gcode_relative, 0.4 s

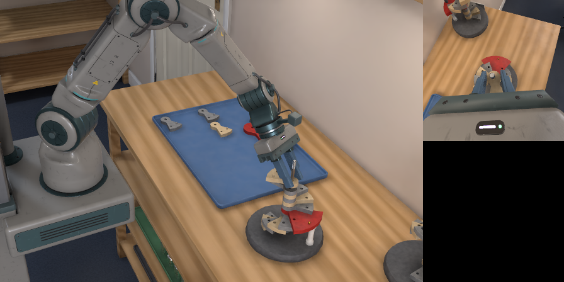R 515 -278 183, 22 -53 -82, -92 -40 0, 30. Base. Camera -186 -1152 1024, 40 73 -56, 89 -46 3

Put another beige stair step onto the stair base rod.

G91 G1 X0.3 Y0.5 Z-3.6 A0.0 B0.0 C0.0 S20.8
